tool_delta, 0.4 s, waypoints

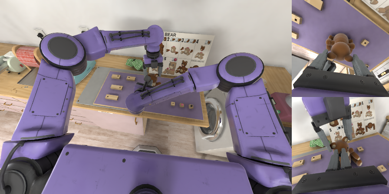R 21 445 377, 30 37 88, 95 0 -33, 11. L 40 440 429, 3 99 -13, 99 0 16, 76. Base. Head 6 58. Camera 614, 0 85 53, 100 0 0

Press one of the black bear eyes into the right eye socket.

R500501502500500500489 L500500500500500500490 B500500500 E500500
